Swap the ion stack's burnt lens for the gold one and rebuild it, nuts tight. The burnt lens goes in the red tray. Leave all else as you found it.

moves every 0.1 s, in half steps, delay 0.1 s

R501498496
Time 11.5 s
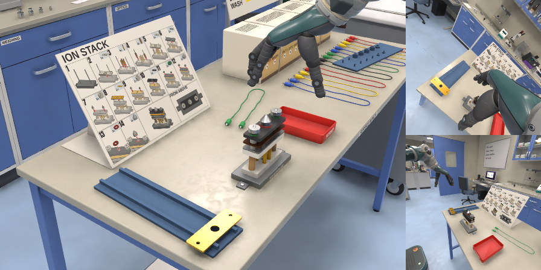C530 R535578432501600500411501545096t515488623i521606624m504606625r487607622l472604602e637547427

R501494496
R501480498e501486503
R501462498e501468503
R499452496e501458503
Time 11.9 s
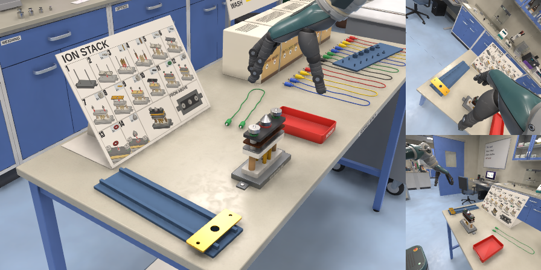C530 R535573433501600500411501545096t515488623i521606624m504606625r487607622l472604602e637543427

R499452496e501460503
R501460496e503464503
R501474496e503478503
hold
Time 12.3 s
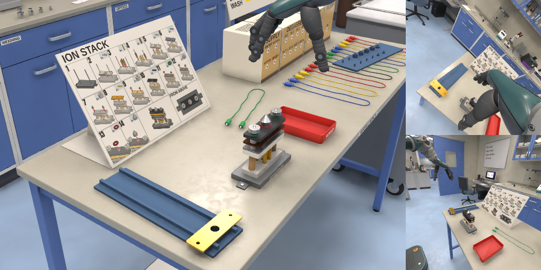C530 R535565432501600500411501545096t515488623i521606624m504606625r487607622l472604602e637534427

R501498498
hold
hold
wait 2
R501500498499500502500
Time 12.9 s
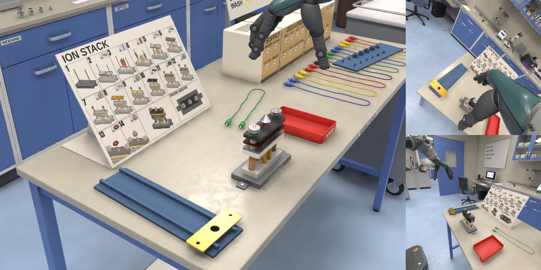C530 R535565432501600500411501545096t515488623i521606624m504606625r487607622l472604602e637534427

R499502502499500504500
R499504504496502505500e509516505
R497504508493504508500e511520506
R497506509492504512500e514528509
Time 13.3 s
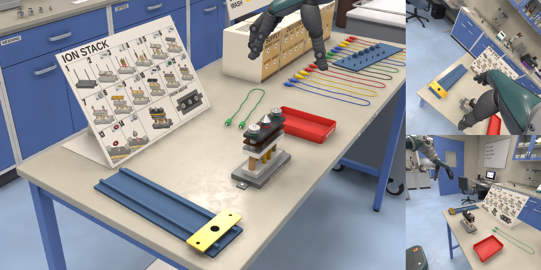C530 R534566433498600497411500546096t515488623i521606624m504606625r487607622l472604602e638537428

R494510513489502515500e515536511
R492514512488502517500e515540511
R487518513485504518500e512546515
R483518511485504520500e509552516
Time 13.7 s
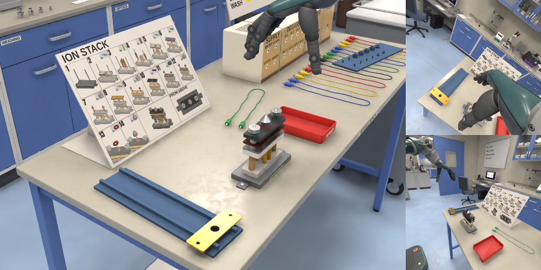C530 R532569436487599489412493548096t515488623i521606624m504606625r487607622l472604602e641544430

R479520512482502521500e509558518
R474522508481502525500e504564518
R467524504478500526500e500568519
R461526497478500526500e491570520
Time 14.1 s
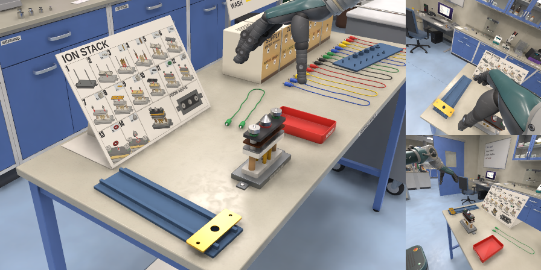C530 R527573439470592476415486551096t515488623i521606624m504606625r487607622l472604602e642556434

R452526492476498528500e482570521
R443524481475496530500e478570522
R436522470475494530500
R430516457475490530500e461560521
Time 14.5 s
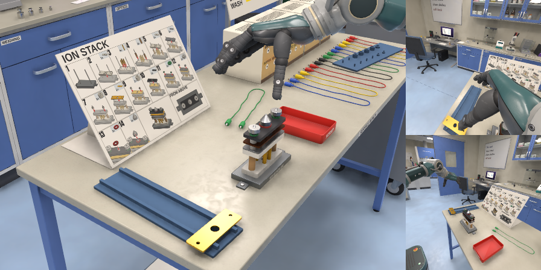C530 R516579436453579460418478553096t515488623i521606624m504606625r487607622l472604602e637572439

R425514447475488530500e453556520
R421510435475486530500e441548518
R420504418476484528500e431542517
R421498403478482526500e425536515
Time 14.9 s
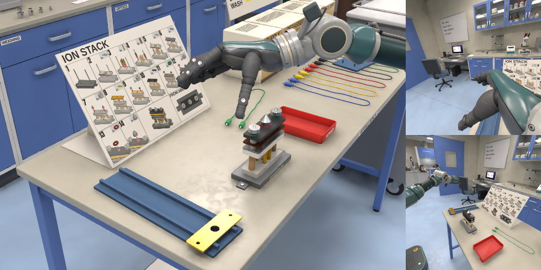C530 R499581424443558442419469549096t515488623i521606624m504606625r487607622l472604602e624583443

R420490393482480528500e418530512
R421478384485480531500e402516509
R418458379493480540500e392506506
R422430381503482554500e382494500
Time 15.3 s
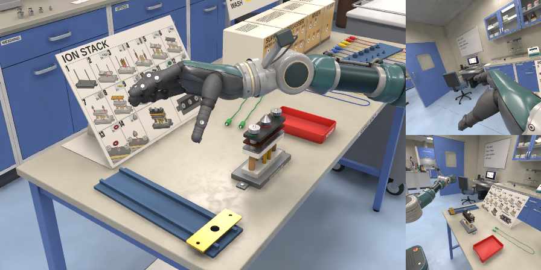C530 R481577401442538428420457542096t515488623i521606624m504606625r487607622l472604602e603587445

R433406386513482568500e384476492
R457394390522482577500e394464487
R484394391529480582500e406458483
R511404387534476581500
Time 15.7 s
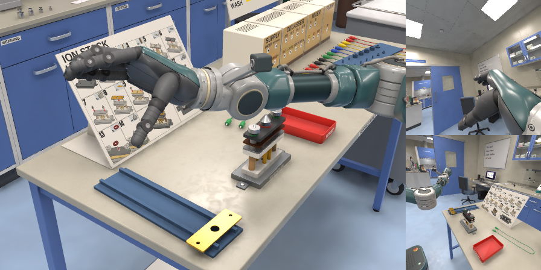C530 R468557377440517422447419523096t515488623i521606624m504606625r487607622l472604602e579580442

R531422384537468578500
R544448382540462575500
R556478384545458568500
R563506390549454561500
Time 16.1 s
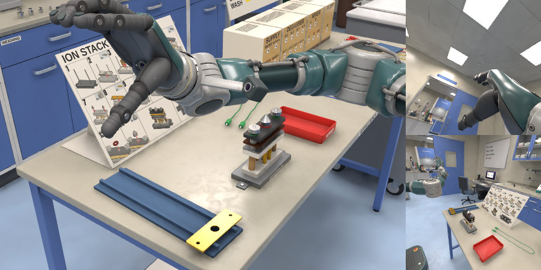C530 R475542353453510412498401489096t515488623i521606624m504606625r487607622l472604602e563570436

R566530404553450556500
R562550422555448548500
R556566441560450541500
R549574462562452534500
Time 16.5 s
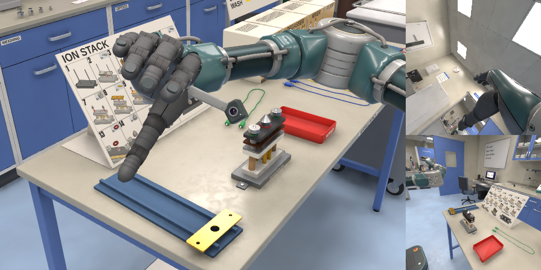C530 R489551334479533408544419461096t515488623i521606624m504606625r487607622l472604602e553558428

R539576484564456528500
R531574502564460522500
R521568518564464517500
R513558530563468515500
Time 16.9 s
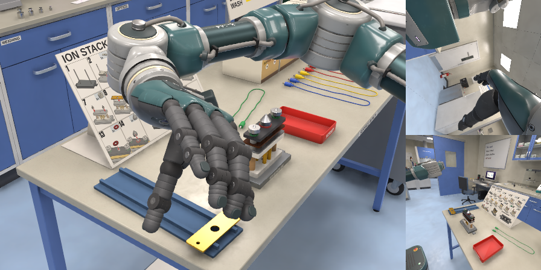C530 R497568333496569428572452449096t515488623i521606624m504606625r487607622l472604602e547546418

R506546538561472512500e481460458
R502536543558476509500
R498526544553482505500
R499514542547486503500
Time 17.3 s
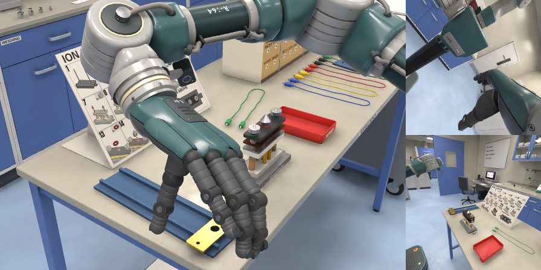C530 R499579343500593463585480451096t515488623i521606624m504606625r487607622l472604602e544538410

R498506537541488503500
R497502533535490503500
R497500528529494501500e492490480
R497498520523496501500
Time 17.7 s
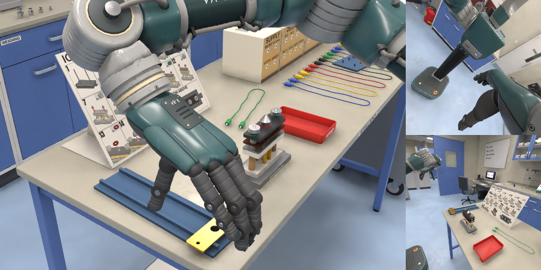C530 R498580353500600491589495454096t515488623i521606624m504606625r487607622l472604602e543533405

R498498512515498501500
R501498504508498501500
hold
hold
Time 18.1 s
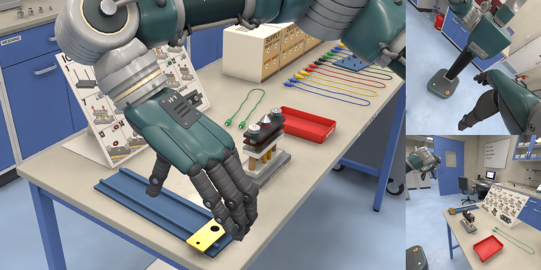C530 R497580356500600500590500455096t515488623i521606624m504606625r487607622l472604602e543532404

hold
hold
R502498494
R503498492
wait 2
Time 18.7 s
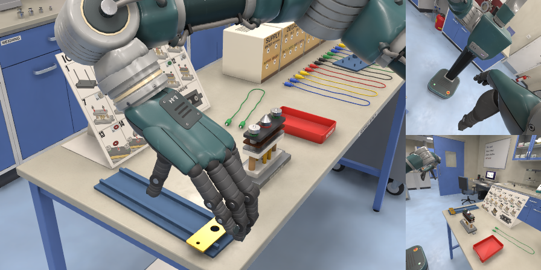C530 R498580355500600500590500456096t515488623i521606624m504606625r487607622l472604602e542532403

R501500496
hold
B501498500
B506490500
B514477500
B522464500
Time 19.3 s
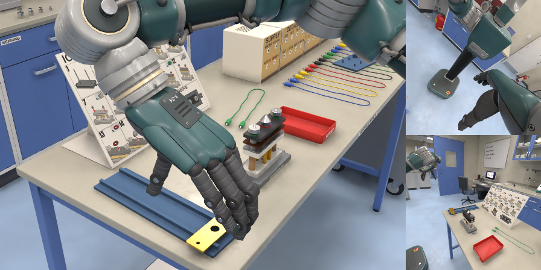C530 R497580358500600501590500456096t515488623i521606624m504606625r487607622l472604602e542532408

B527455500
B529452500
B527455500
B522463500
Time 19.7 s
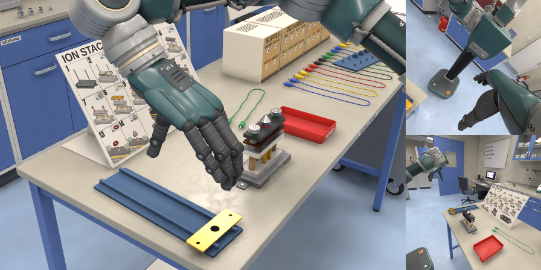C530 R495580384500600500590500455096t515488623i521606624m504606625r487607622l472604602e540532431

B515475500
B507489500
hold
hold
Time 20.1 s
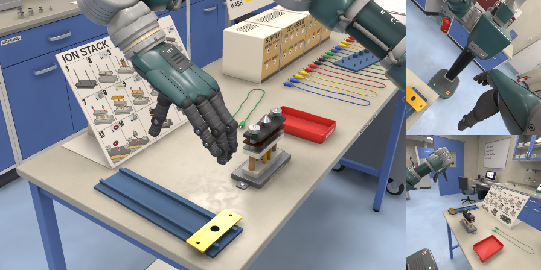C530 R495580391500600500590500455096t515488623i521606624m504606625r487607622l472604602e539531438

hold
hold
hold
hold
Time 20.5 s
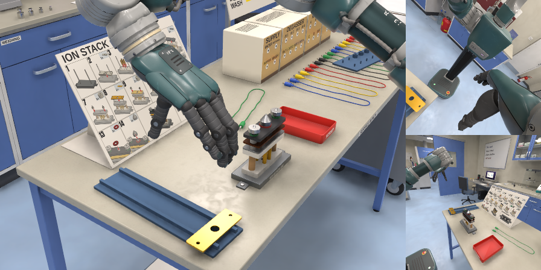C530 R495580390500600500590500456096t515488623i521606624m504606625r487607622l472604602e540532438

hold
hold
hold
R501500498i501500500r500495501
Rm501500500r500472499l501485506
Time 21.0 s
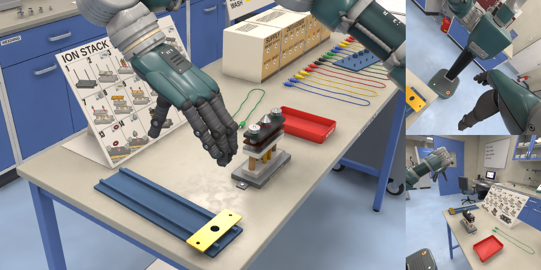C530 R495580390500600500590500456096t515488623i521606624m504606625r487607622l472604602e539532438

Ri502500500m502500500r501441477l505454502
Rr502443452l507438477
Rr504470449l505456453
Rl502485461
